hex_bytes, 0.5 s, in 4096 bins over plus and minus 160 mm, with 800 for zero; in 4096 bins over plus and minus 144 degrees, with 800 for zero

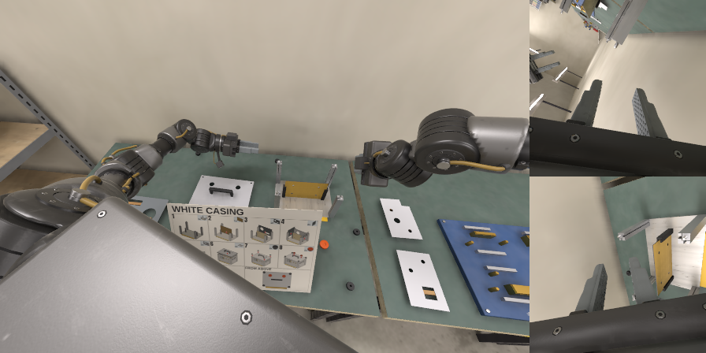R 284 445 403, 5 74 67, -6 67 -74, 29. L -36 543 578, 99 16 -1, -4 32 95, 40. Base. Camera 733, 0 78 63, 100 0 0

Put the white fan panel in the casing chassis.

800800800800800800BB6AC174731873F779609C11800800800
